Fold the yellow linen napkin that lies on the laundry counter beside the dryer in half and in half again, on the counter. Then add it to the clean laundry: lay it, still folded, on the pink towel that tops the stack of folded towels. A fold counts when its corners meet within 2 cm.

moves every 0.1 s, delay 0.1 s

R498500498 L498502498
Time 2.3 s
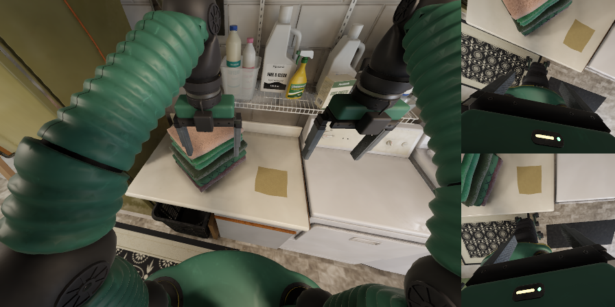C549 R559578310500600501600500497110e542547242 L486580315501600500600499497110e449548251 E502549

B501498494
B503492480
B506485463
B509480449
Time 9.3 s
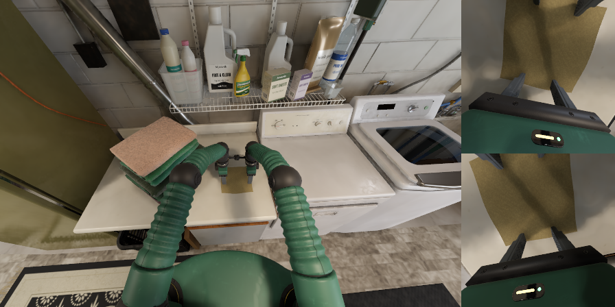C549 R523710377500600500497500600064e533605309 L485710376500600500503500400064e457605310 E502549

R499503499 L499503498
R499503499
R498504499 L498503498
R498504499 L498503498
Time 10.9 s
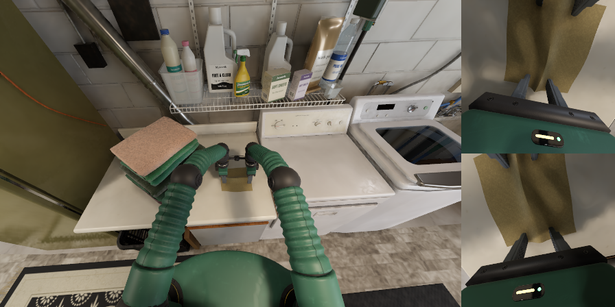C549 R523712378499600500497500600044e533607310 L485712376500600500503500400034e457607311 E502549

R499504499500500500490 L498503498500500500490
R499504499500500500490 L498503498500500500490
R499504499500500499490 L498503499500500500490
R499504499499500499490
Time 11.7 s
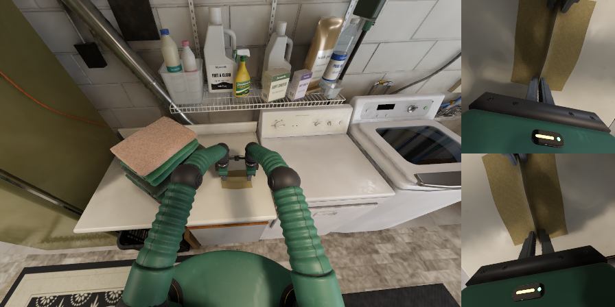C549 R523712378500600500497500600014e532607310 L485712376500600500503500400006e457607311 E502549

hold
hold
hold
hold
L499503499
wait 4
R500504499
hold
hold
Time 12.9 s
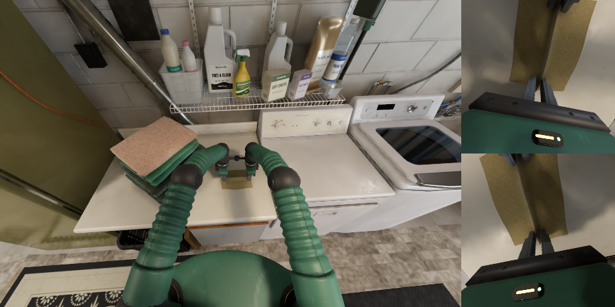C549 R523712378500600500497500600014e533607310 L485712376500600500503500400014e457607311 E502549

R500502499499500500493 L499502499500500499493
R500501499499500500493 L499501499500500499493
R499499500 L499499499500500500494
R499496500501500500495 L499496499500500500495
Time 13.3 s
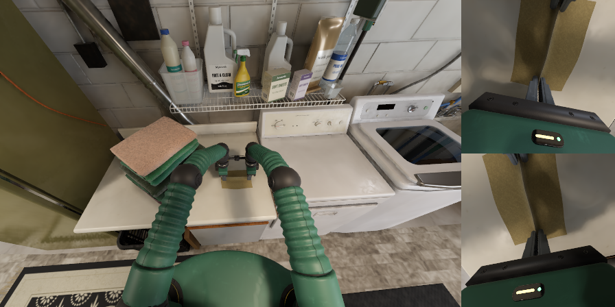C549 R523711377500600500497500600004e533607309 L485712376500600500503500400004e457607311 E502549

R499490501 L499489500501500500500
R499484502502500500500 L498484501502500500500
R498479504504500500500 L498479503504500500500
R498476506505500500500 L498476506506500500500
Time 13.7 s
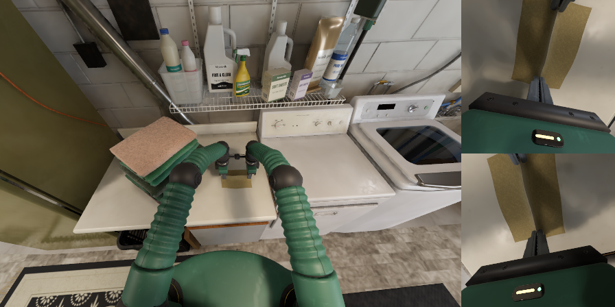C549 R523707378499600502497498600002e533601307 L485707377500600502503502400002e456601309 E502549

R498474508506500500500 L498475507507500500500
R498475510507500500500 L498476508507500500500
R499479510507500500500 L498478508506500500500
R499482508506500499500 L498481508506500500500
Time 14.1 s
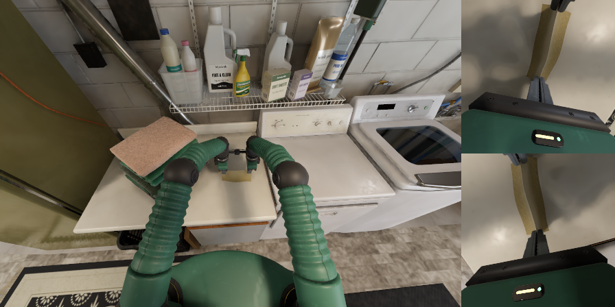C549 R523696382499599511497489599002e533593305 L485696381500599511503511401002e456593306 E502549

R499487506505500499500 L498487505505500500500
R498492504503500500500 L498492503
R499497502 L498497501501500500500
R499499501501500500500
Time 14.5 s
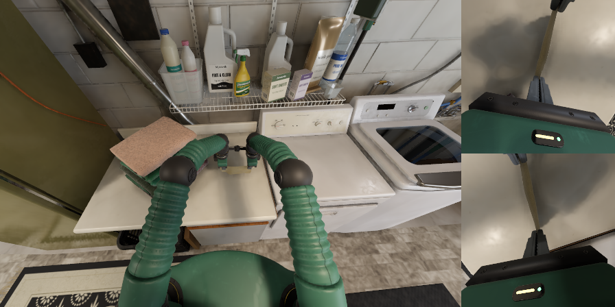C549 R523691384499599517497483599002e533590303 L485691383500599517503517401002e456590305 E502549

hold
hold
hold
hold
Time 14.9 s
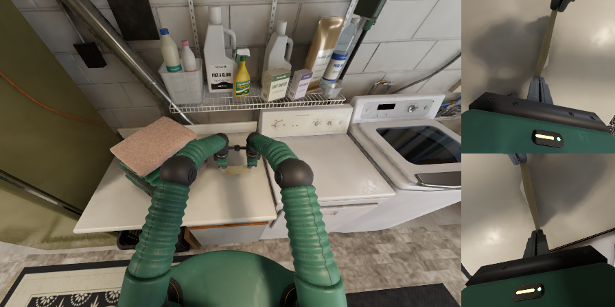C549 R523691384499598518497482598002e533590303 L485691383500599517503517401002e456590305 E502549

hold
L498501497
hold
hold
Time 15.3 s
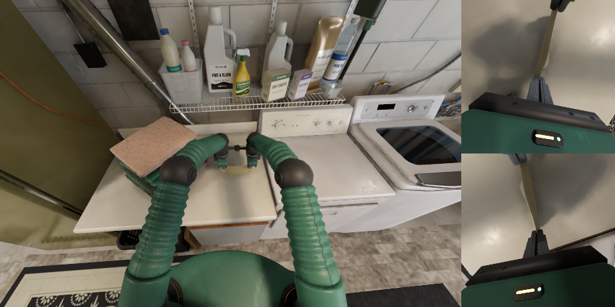C549 R523691384499598517497483598002e533590303 L484691383500599517503517401002e456590304 E502549

L498501498
L498501498
hold
hold
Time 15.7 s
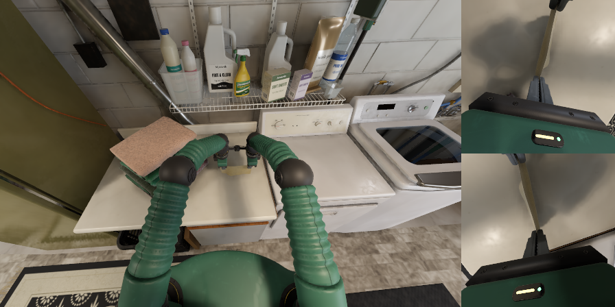C549 R523691384499598517497483598002e533590303 L484691383500599517503517401002e456590305 E502549

Le506507502
Le499508504
Le494510505
Le492513507
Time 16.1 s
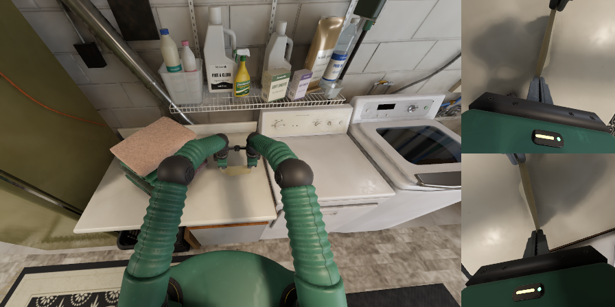C549 R522691384499598517497483598002e533590303 L484691383500599517503517401002e452591306 E502549

Le491514507
R499500499 Le492515507
Le493517507
Le498516506
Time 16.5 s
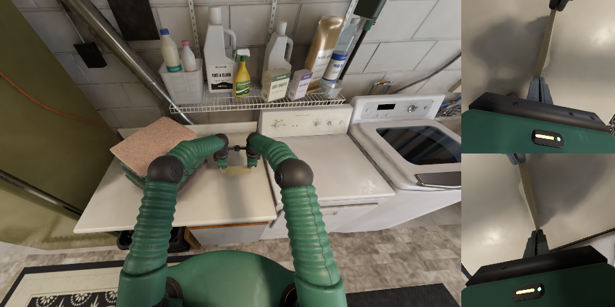C549 R523691384499598517497483598002e533590303 L484691383500599517503517401002e443595308 E502549

Re505501501
Re501501501
R499502497501500500500 L499502496502500500500
R499506493504500500500 L499506492505500500500
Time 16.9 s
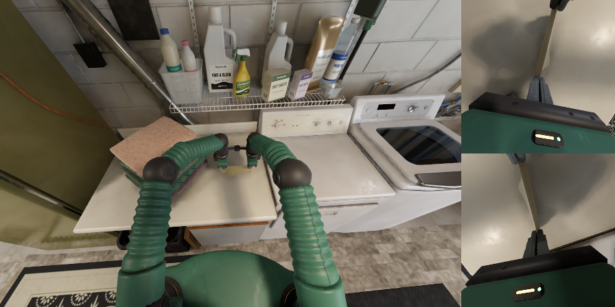C549 R523691384499598517497482598002e531589302 L484691383500599517503517402002e441595308 E502549

R499511488507500500500 L499510487507500500500
R499514483510500500500 L499514482509500500500
R499515480511500500500 L499515480511500500500
R499516479511500500500 L499516479512501500500
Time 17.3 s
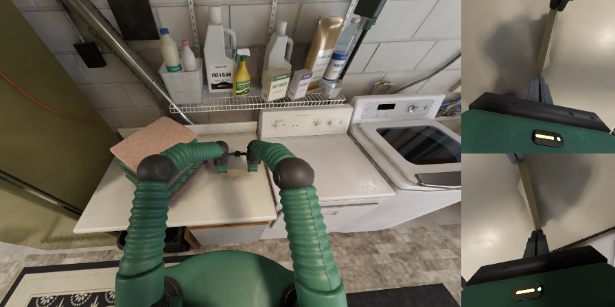C549 R523696379499596528497472596002e530582298 L485696377499596528503528404002e442587304 E502549

R499516479511500500500 L499516479512500500500
R499516479511500500500 L499516480511500501500e543487487
R499515480511500500500 L498515480511500501500e546492487
R498515480511500499500 L496516478511499501500e539498490
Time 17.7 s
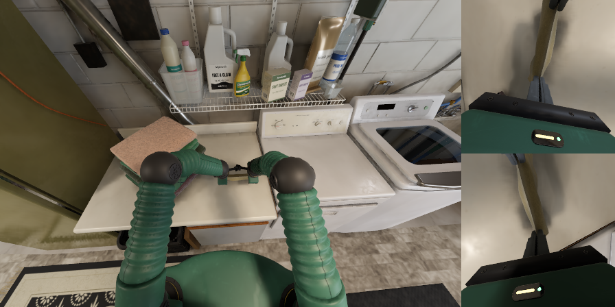C549 R523702371498590543497457590002e524578294 L485702370499590543502543410002e455579299 E502549

R498514481511500499500 L496514479510499501500e526503496
R499512483510500499500 L498512484510500500500e513508503
R498510486508500500500e508505507 L498510488509500499500e508510505
R498509489506500500500 L498509490507500499500
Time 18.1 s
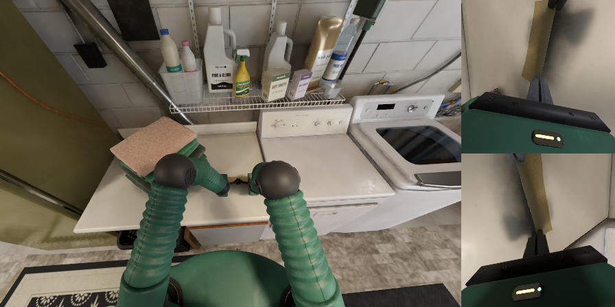C549 R523707364498583556497444583002e516580293 L485707363498583555502555417002e457581300 E502549

R499506492504500500500 L499506492505500500500
L499503495
hold
hold
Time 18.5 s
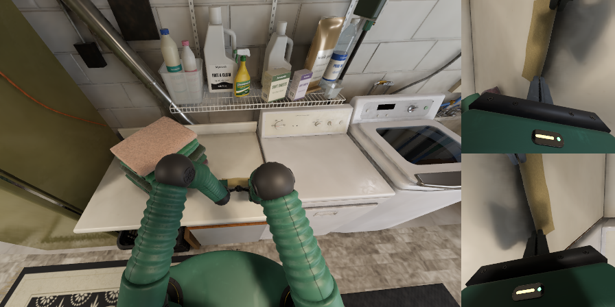C549 R524709362498580560497440580002e516581293 L485709360498580560502560420002e457583301 E502549

hold
hold
hold
R498501499
L497501499
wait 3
R499500498500500500518 L498501497500500500518
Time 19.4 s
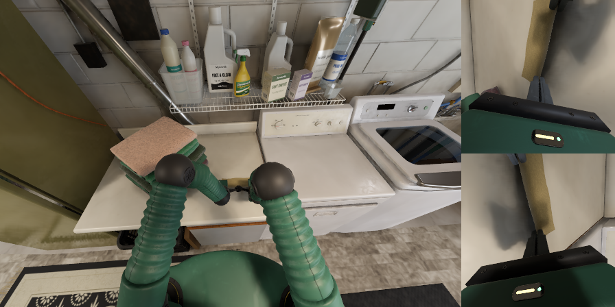C549 R523709362498580560497440580002e516581293 L485709360498580560502560420002e457583301 E502549

R499499495 L498500495
R499498491 L498499491
R498497488 L498498488
R498495486 L498495486
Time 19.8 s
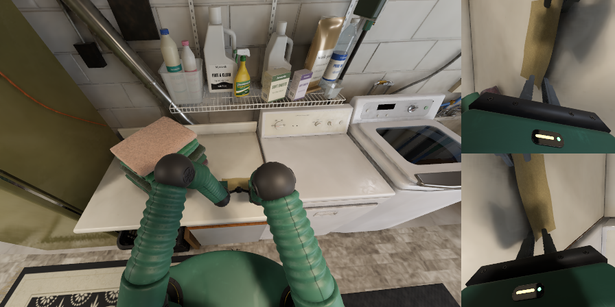C549 R524708358497580560497440580020e516580292 L485708357498580560502560420020e457582300 E502549

R499492485 L498493485
R499488485497500499500 L497489485498500500500
R499484487494500499500 L496484487494500500500
R498481491491500500500 L496482489490500500500
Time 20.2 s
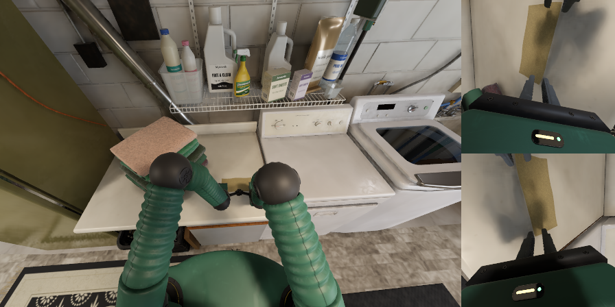C549 R524703353498582557497443582020e516573287 L485703351498582557502557418020e457575295 E502549

R498479493488500500500 L496481492488499500500e515478475
R498482495489500499500 L499483495490500499500e514484480
R499490498 L501491498494501499500
hold
